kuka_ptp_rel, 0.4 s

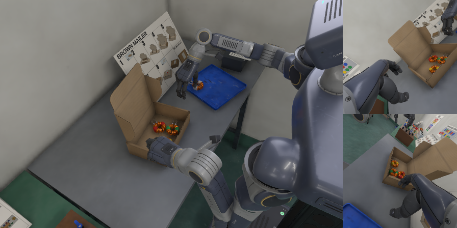R joints 49 65 -67 81 91 -85 -54, 505 -183 116, 0 1 -100, 17 99 1, 72, tips 15 3 124, 24 90 125, 6 90 126, -10 40 66, -21 39 60. L joints 34 17 -19 144 27 -102 -5, 396 198 198, 34 -7 -94, -92 20 -34, 60, tips 15 -9 124, 24 -84 125, 6 -85 125, -10 -41 66, -21 -39 60. Torso joints 559. Base. Camera 100 550 922, 37 -54 -75, -86 -51 -6

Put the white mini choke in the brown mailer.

R: PTP_REL {A1 -2.61, A2 5.51, A3 2.17, A4 -20.57, A5 5.87, A6 -13.02, A7 -28.71}
L: PTP_REL {A1 0.02, A2 -0.20, A3 -0.03, A4 0.06, A5 -0.07, A6 0.11, A7 -0.11}
L: GRIP(60.0)
